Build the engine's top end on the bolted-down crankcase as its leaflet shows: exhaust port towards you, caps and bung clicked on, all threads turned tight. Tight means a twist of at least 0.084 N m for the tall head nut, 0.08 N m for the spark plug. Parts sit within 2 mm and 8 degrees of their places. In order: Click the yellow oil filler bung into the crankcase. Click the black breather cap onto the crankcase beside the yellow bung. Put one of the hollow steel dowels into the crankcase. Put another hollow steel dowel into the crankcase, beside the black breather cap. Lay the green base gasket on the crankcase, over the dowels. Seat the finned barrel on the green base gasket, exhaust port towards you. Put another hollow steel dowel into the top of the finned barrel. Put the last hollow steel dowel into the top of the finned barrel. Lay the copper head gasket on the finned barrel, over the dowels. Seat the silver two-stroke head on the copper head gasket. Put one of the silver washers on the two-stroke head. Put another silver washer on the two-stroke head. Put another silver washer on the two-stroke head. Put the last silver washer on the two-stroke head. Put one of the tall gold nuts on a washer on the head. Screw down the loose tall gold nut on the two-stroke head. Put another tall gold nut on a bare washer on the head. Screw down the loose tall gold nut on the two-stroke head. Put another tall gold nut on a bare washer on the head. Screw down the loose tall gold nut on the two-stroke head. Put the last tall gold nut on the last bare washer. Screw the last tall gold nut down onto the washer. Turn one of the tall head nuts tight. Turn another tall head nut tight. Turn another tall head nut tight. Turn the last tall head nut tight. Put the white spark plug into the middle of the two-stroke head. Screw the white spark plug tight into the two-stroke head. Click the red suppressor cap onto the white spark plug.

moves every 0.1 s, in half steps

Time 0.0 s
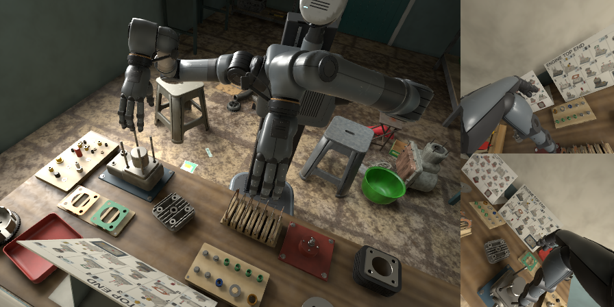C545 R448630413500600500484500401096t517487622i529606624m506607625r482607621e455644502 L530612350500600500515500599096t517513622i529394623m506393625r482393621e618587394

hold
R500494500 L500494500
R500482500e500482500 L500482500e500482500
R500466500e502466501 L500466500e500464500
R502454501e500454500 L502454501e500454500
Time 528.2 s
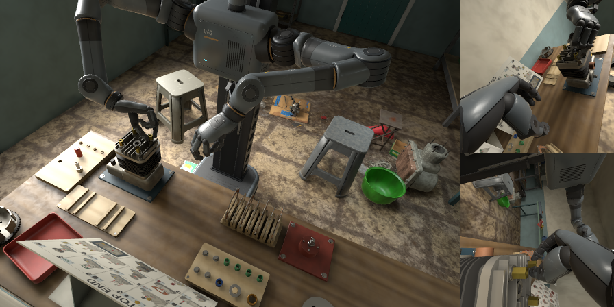C545 R447656420539570440591479535001t516533624i525559625m506543575r487540566e393578509 L499645395500600500586500552047t517485624i526422625m506422625r487460566e607585430

R503498503501544498500t505532484i498470483r500500497
R505496504498546499500t506536482i497467480m500500497
R505496504498548499500i497467480m500500497r500500497
R505494509500544500500m500500497r500500497
R501496513500536500500t511529485m500500497
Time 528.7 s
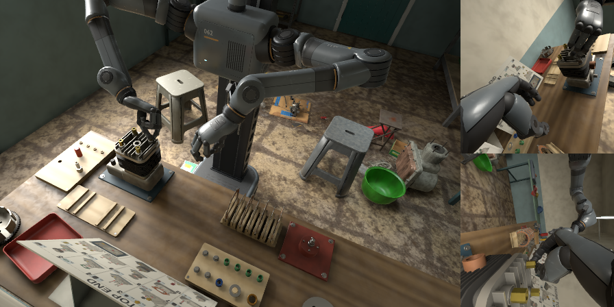C545 R448656418515570430597477499000t511545620i524553622m506544571r487540563e389584523 L499645395500600501586500552047t517485624i526422625m506422625r487460566e607585430

R489498511499528502500t506514492i498475484m500500497r500500497 L496496505
R488500508499522502500t506514492m500500497 L492498503
R490502504500522500500t506515492m500500497r500501497
R485500505500518500500m500500497
Rm500500497r500501498
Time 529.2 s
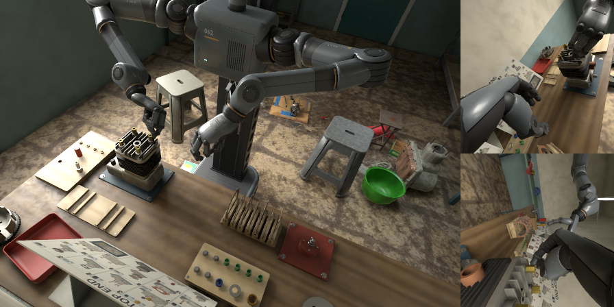C545 R449656419499570429594477476000t514555616i524549622m506546568r487541558e387598532 L499645395500600500586500552047t517485624i526422625m506422625r487460566e607585430

R485500505499504502500t507515491i498474483m500500497r500501499
Rt507514492i498475484m500500497r500501499
Rt505507496i498481489m500500497r500501498
R495500502500500500500t504501499i499487494m500500497r500501498
Rt503494502i500494498m500500497r500501498
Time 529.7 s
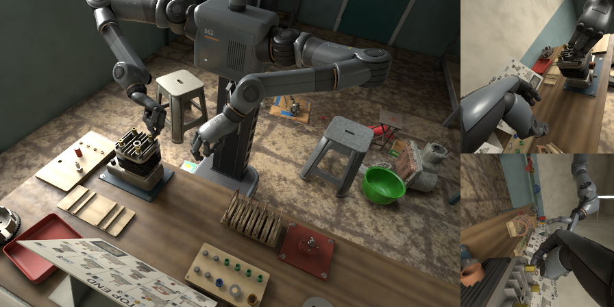C545 R449656419497570429594477474000t513554616i524549622m506548565r486542556e387600533 L499645395500600500586500552047t517485624i526422625m506422625r487460566e607585429

Rt502488504i500502502r500501498
Rt502487504i500505502m500498499r500501500
Ri500503502m500497501r500499503 L500500500
R496502499500500500500t501490504i500502501m500497502r500499504
Rt501490504i500502500m500498504r500498505 L500500500
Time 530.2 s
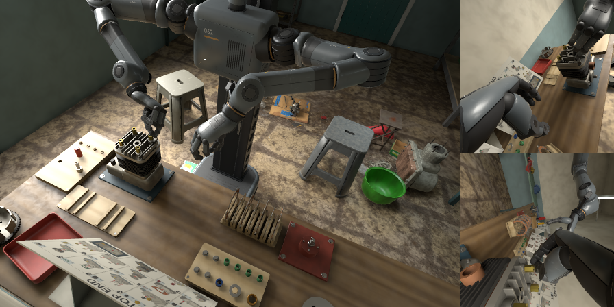C545 R449655420497570429594477474000t514547618i524554625m506545564r486543556e387599533 L499645396500600500586500551047t517485624i526422625m506422625r487460566e607585429

R496506499t501485504i501507500m500499507r500499505
Rt501482505i501511501m500499508r500499505
Rt501481505i501510501m500500507r500500506
R492508499t502479505r500499505
Rt503477506
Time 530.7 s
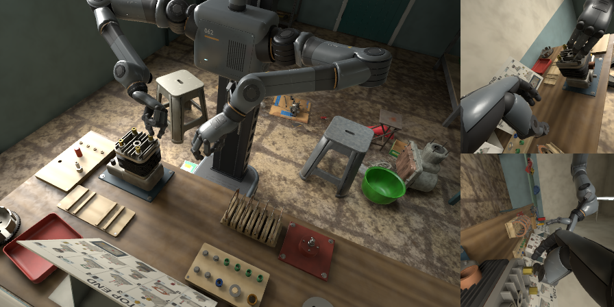C545 R450655420498570428594477475000t514542619i525565626m506544574r487541565e387599533 L499645396500600500586500552047t517485624i526422625m506422625r487460566e607585430

R487510499t505475506i500500499 L494500500
Rt505473506
R485514500t505472506
Rt505470505
Rt505469505
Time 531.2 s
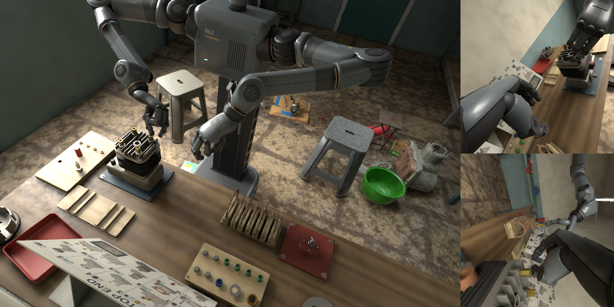C545 R451654420499569428594477476000t516538621i525565625m506544575r487540566e387599533 L499645396500600500586500552047t517485624i526422625m506422625r487460566e607585430

Rt506467504
R480508501t506466504
R478498500t506466503
R481498499503496499500t505471501
R478500496503492499500t502485500
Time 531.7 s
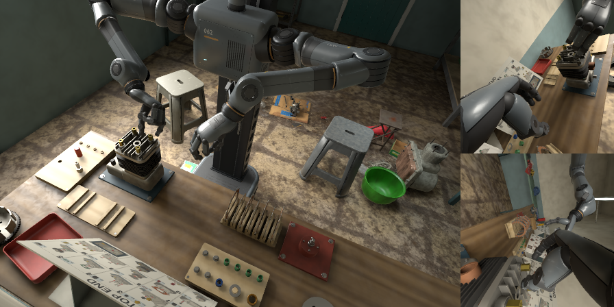C545 R448653420499570429594477476029t522508625i525565625m506544575r487540566e387594533 L498645396500600500586500551047t517485624i526422625m506422625r487460566e607585429

R484490491500490500500t496514499
R488488493499488502500t495521499 L507500499
R477490489499480502500t496519499e515436463
R454496482499466502500e516450450 L502500501
R438502477502452501500e511478440
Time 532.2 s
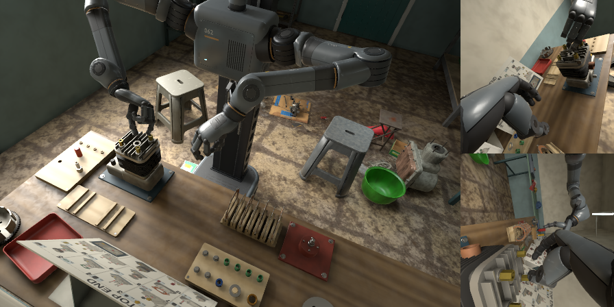C545 R442650417511569428597478494011t517526624i525565625m506544575r487540566e391578524 L499645396500600500586500551047t517485624i526422625m506422625r487460566e607585430

R428506476502444501500e507508429
R426506475502444501500e505530422 L498500499
R440506478502452501500e509532424
R457508483502464501500e511530434 L500500500
R477514489500478500500e509524456
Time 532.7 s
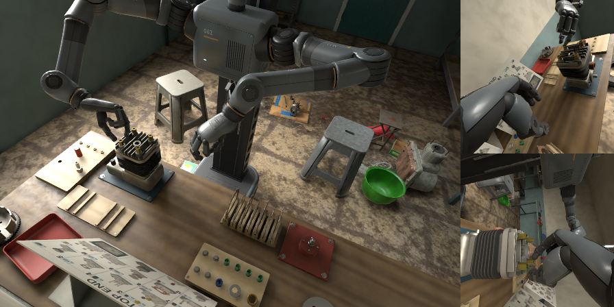C545 R425651412542570442590478539010t517527624i525565625m506544575r487540566e393583506 L499645395500600500586500552047t517485624i526422625m506422625r487460566e607585430

R491524496500492500500 L499500502
R497526501
R502522501
R500514500
hold
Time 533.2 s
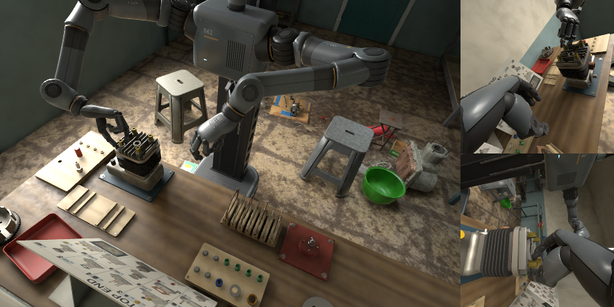C545 R425657412543570443589478540010t517527624i525565625m506544575r487540566e393586502 L498645396500600500586500552047t517485624i526422625m506422625r487460566e607585430

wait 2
R502498501t500503500i500497500
R503498499t500506500i500495500
R503498499
Rt500506500i500495500
Rt500506500i500495500
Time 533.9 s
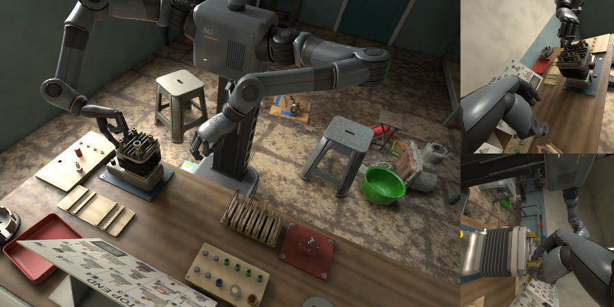C545 R425656412543570443589478540002t517533624i525560625m506544575r487540566e393586502 L498645395500600500586500552047t517485624i526422625m506422625r487460566e607585430

R500500500500502500500t500502500i500499500
R501500503500520500500t502514495i499486494m500500499r500500499
R503500503500540500500t504527488i498473486m500500497r500500497
R505498504500550500500t505536481i497465478
R505496504500550500500i497466479m500500497r500500497
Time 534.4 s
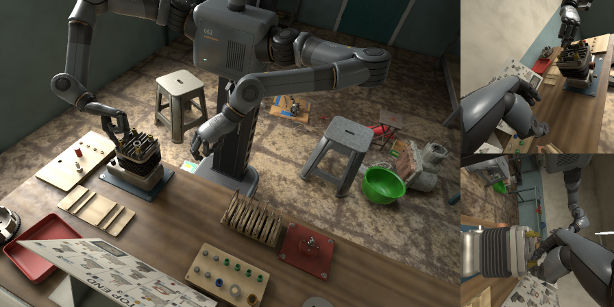C545 R425657412528570434596478517000t514536623i524557624m506544572r487540564e390585512 L498645395500600500586500552047t517485624i526422625m506422625r487460566e607585430

R506496502500550500500t508535481m500500497r500500497
R504494500498550499500t510536481m500500497e493500555
R504494500498550499500i497468481m500500497r500500497
R503492499497548501500
R501492498499538502500t513537481i497470482m500500497r500500497
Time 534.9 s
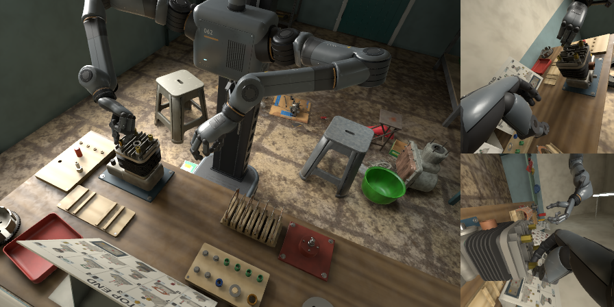C545 R426657412500570429594477477000t511536623i524555623m506544568r487540560e388587527 L498645396500600500586500552047t517485624i526422625m506422625r487460566e607585430

R502494501499526502500
R503494499499520502500
R503494499499518502500t515538480m500500497r500501499
R500494500497518501500
R501492498497528501500
